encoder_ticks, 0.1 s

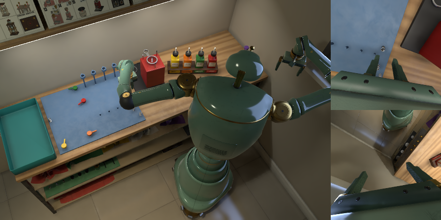R joints 126 57 -94 114 -112 127 -166, 397 -260 1186, 0 0 -100, 0 100 0, 110. L joints 109 129 -112 106 109 -97 -122, 146 624 920, 0 -1 -100, 75 -66 1, 36. Torso joints 351. Base. Camera -908 78 2451, 53 15 -83, 32 -95 4
3478,2695,975,3349,772,3495,160,110,3284,3517,773,3260,3284,949,656,36,351,0,0,2048

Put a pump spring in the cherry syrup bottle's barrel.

3479,2695,973,3349,772,3495,159,110,3327,3520,699,3217,3223,1008,649,36,351,0,0,2048
